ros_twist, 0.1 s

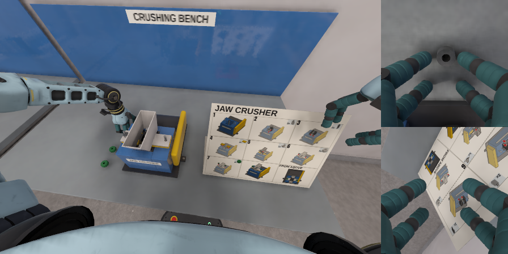R 331 -332 314, 0 -1 -100, 87 49 0, 36, tips 19 -26 131, 19 26 131, -19 26 131, -19 -26 131. L 490 357 18, 0 0 -100, 100 -4 0, 26, tips 19 21 131, 19 -21 131, -19 -21 131, -19 21 131. Camera 127 6 548, 60 5 -80, 9 -100 0

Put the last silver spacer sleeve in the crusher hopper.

right_twist: {linear: {x: 0.000, y: 0.000, z: 0.000}, angular: {x: 0.00, y: 0.00, z: 0.00}}
right_gripper: {position: 0.037}
right_thumb: {thumb_x: 0.000, thumb_y: 0.000, thumb_z: 0.000}
right_index: {index_x: 0.000, index_y: 0.000, index_z: 0.000}
right_middle: {middle_x: 0.000, middle_y: 0.000, middle_z: 0.000}
right_ring: {ring_x: 0.000, ring_y: 0.000, ring_z: 0.000}
left_twist: {linear: {x: 0.000, y: 0.000, z: -0.010}, angular: {x: 0.00, y: 0.00, z: 0.00}}
left_gripper: {position: 0.025}
left_thumb: {thumb_x: 0.000, thumb_y: 0.000, thumb_z: 0.000}
left_index: {index_x: 0.000, index_y: 0.000, index_z: 0.000}
left_middle: {middle_x: 0.000, middle_y: 0.000, middle_z: 0.000}
left_ring: {ring_x: 0.000, ring_y: 0.000, ring_z: 0.000}
